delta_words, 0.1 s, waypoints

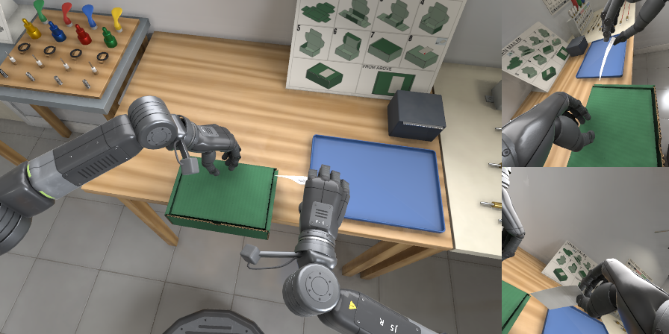R 120 555 255, 18 70 69, 16 -71 68, 7, tips 16 34 124, 21 56 125, 4 56 125, -12 51 120, -27 55 109. L -73 622 321, 3 99 -15, -86 -5 -52, 20, tips 15 -29 125, 21 -64 125, 4 -64 125, -12 -65 122, -28 -67 109. Base. Camera 1528, -1 89 46, 100 1 0

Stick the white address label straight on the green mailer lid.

R up 1 near 1 tipaway 0 close 1t501500500i500500500m500500500r500500500l500500500 L right 8 up 9 near 13 open 16t500510500i500490500m500490500r500490500l500490500 B500500500
